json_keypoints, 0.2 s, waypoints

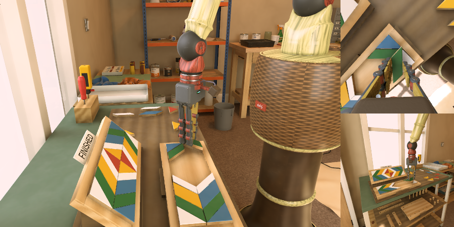R 539 94 82, 0 -1 -100, -83 -55 1, 27. Base. Camera 837 759 445, -31 -88 -37, -94 34 -1
{"arm": {"points": [539.3, 96.1, 201.8, 559.0, 107.5, 81.6, 519.9, 81.4, 82.0]}, "base": [0.0, 0.0, 0.000]}

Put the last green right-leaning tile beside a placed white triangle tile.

{"arm": {"points": [532.4, 110.9, 195.2, 548.6, 120.4, 75.1, 514.8, 100.4, 75.3]}, "base": [0.1, 0.1, 0.000]}
